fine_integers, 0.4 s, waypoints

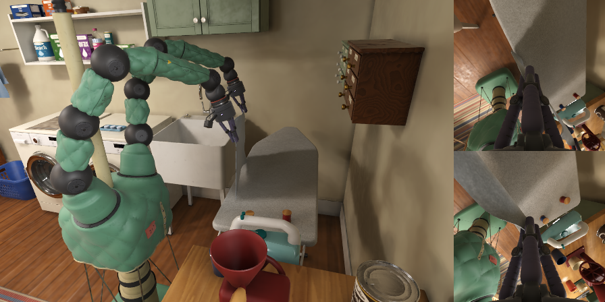R 457 216 1141, 33 5 -94, 93 13 34, 6. L 402 598 1142, 34 4 -94, 93 12 34, 6. Camera 737 -728 1544, -29 86 -42, 95 30 -5
45709,21573,114106,18962,21892,3823,606,40168,59823,114159,19017,21716,3819,563

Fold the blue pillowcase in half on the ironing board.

45721,21503,114006,18950,21858,3782,35,40186,59889,114069,19034,21706,3850,0
